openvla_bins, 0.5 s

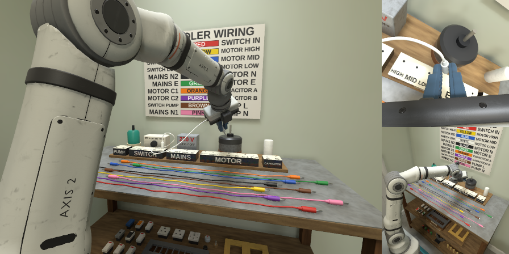R 121 0 719, 19 60 78, 89 -43 12, 10. Camera 248, 0 -99 -14

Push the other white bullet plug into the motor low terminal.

128 129 134 136 91 190 0
